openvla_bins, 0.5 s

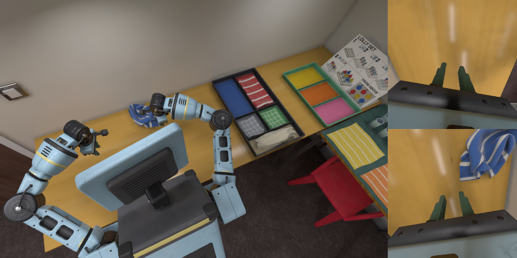R -187 -45 1136, -8 38 92, -40 -86 32, 31. L -478 104 988, -4 46 89, 15 88 -45, 30. Base. Camera 1943, 4 -46 -89

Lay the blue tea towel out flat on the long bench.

110 118 167 114 135 124 72 128 128 128 128 128 128 69 128 128 128
